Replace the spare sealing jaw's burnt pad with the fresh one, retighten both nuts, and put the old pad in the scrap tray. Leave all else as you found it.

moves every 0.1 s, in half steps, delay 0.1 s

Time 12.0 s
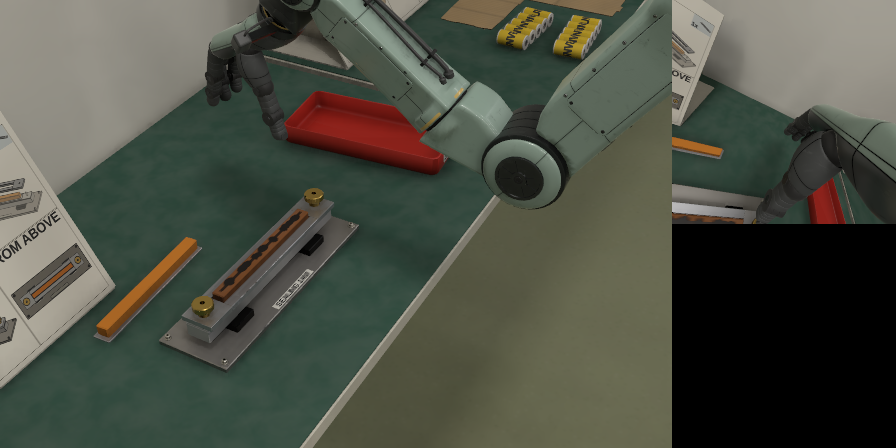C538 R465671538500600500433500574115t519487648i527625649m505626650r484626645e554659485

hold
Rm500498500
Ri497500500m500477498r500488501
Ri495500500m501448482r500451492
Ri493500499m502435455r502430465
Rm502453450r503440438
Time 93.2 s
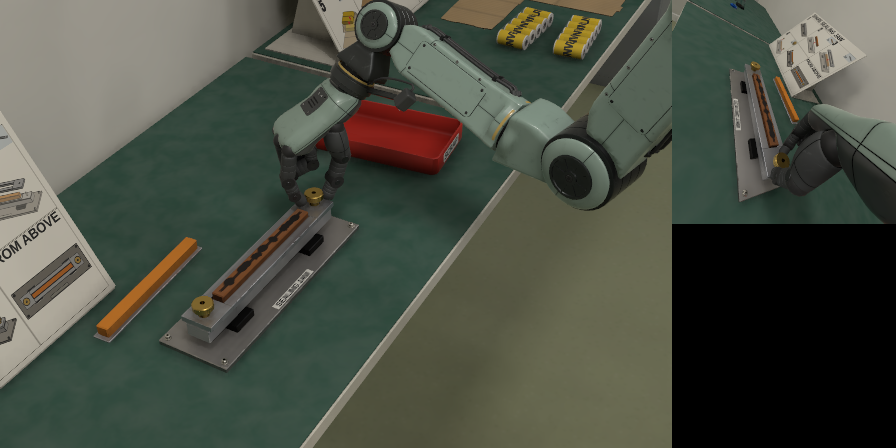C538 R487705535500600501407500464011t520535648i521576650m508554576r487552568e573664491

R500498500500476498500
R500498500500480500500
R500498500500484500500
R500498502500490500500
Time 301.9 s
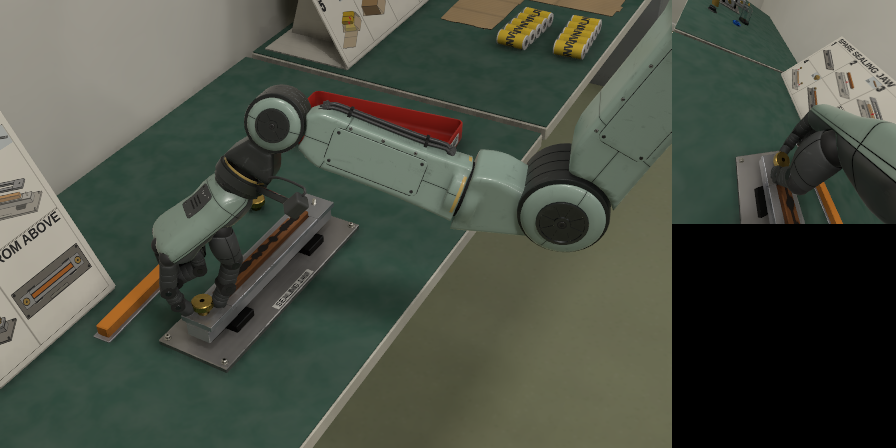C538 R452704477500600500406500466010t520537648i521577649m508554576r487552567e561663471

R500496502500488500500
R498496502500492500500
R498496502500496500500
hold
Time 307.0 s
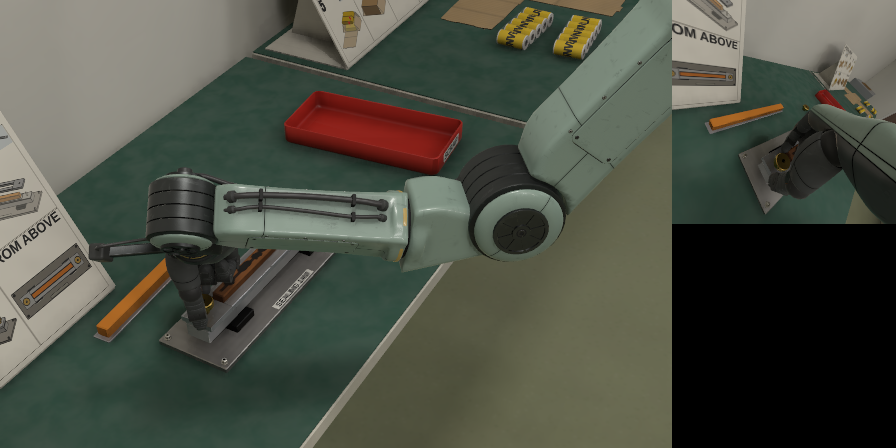C538 R452704477500600500500500600024t519526649i520586650m508552589r487548580e542653454

hold
Rt500502500i499501501
Rt500503500i500497501
R500502500t500505499i500497500
Rt500501500i500497500
Rt500504500i500496500
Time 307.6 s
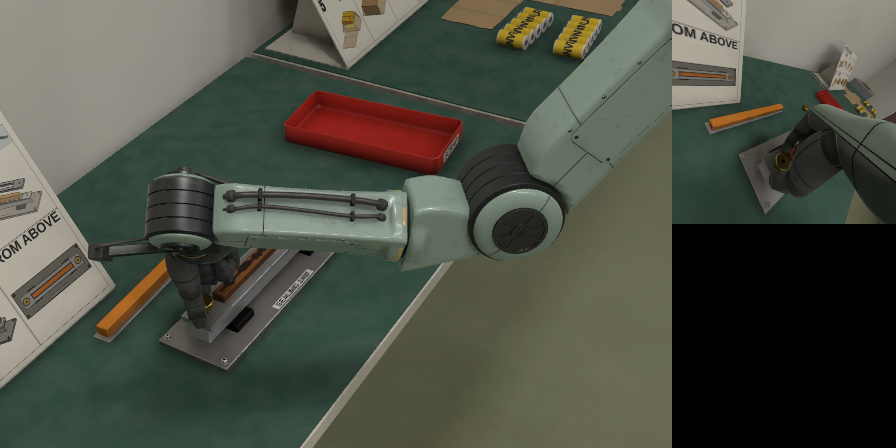C538 R452704477500600500500500600019t519530649i520584650m508552589r487548580e542653454

Rt500506500i500493500
Rt500510500i501490500
Rt500505500i501493500
Rt500499500
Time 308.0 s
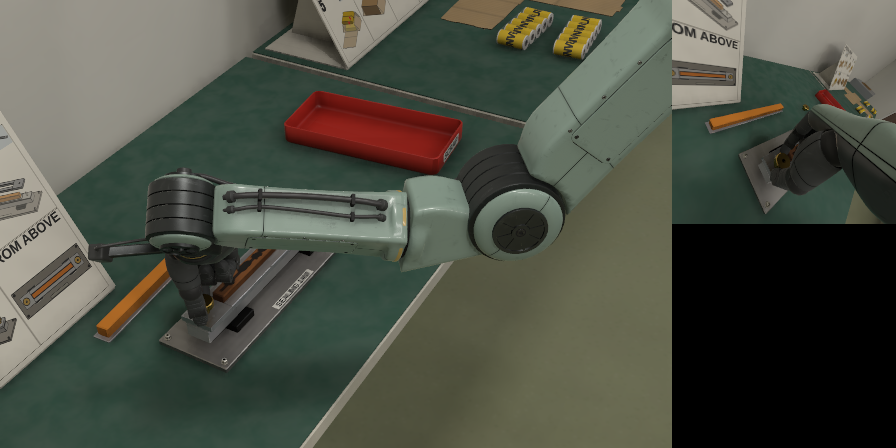C538 R452704477500600500500500600012t519535649i520578651m508552589r487548580e542653454

Rt501504498i501494498m500500499
Rt501509497i501490497m500500496r500500497
Rt501514496i502488496r500500496
Rt501513497m500500496
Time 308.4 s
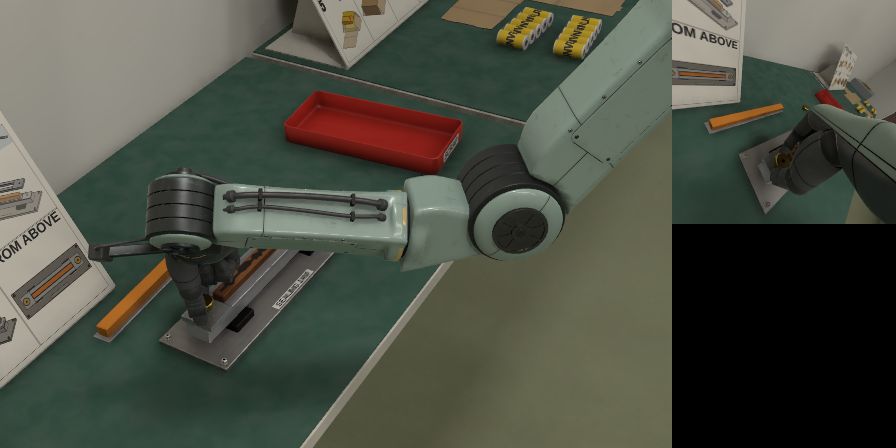C538 R452704477500600500500500600011t520534649i521576650m508553587r487548578e542653454

R500500500500498500500m500500496r500500497
R500500500500494500500m500500496r500500497
R500498502500490500500m500500496r500500497
R500498502500488500500m500500496r500501497
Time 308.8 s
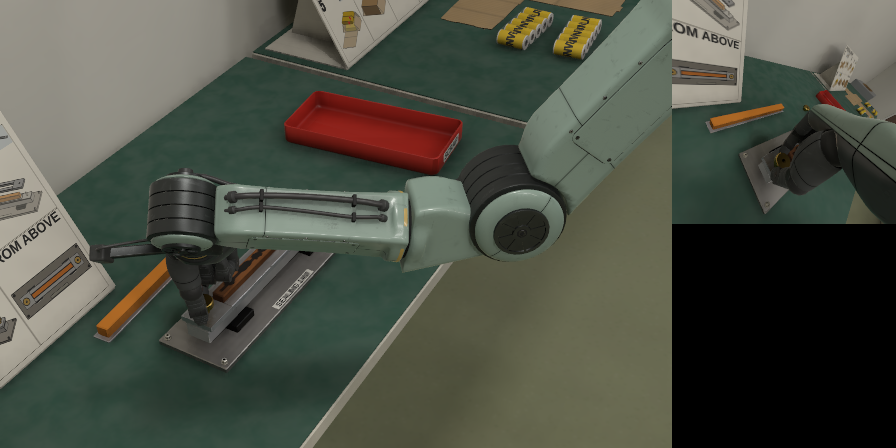C538 R452705477500600500497500600010t520535649i521576650m508553582r487549574e543653454

R500500500500484500500i501489497m500500496r500501497
R500500500500482500500
R500498500500480500500m500501497r500501497
R500498500500476500500
